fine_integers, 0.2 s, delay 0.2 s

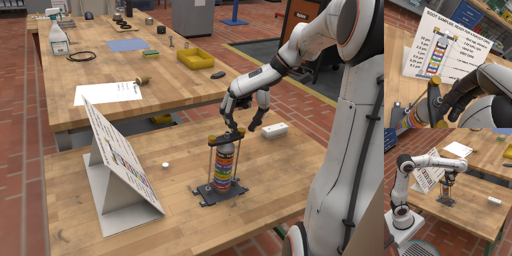R 526 -114 264, 1 0 -100, 43 90 0, 31, tips 21 40 176, 34 93 178, 9 92 178, -14 57 94, -30 56 84. Base. Camera -100 295 725, 78 -30 -55, -34 -94 3
52606,-11369,26367,6940,30555,-44,3099,2143,4020,17640,3404,9252,17756,899,9247,17779,-1410,5716,9389,-2990,5585,8449,0,0,0

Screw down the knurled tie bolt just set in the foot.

52621,-11408,25715,2511,31353,3,3089,2145,4030,17641,3403,9257,17754,898,9230,17789,-1412,5712,9329,-2963,5587,8453,1,4,0
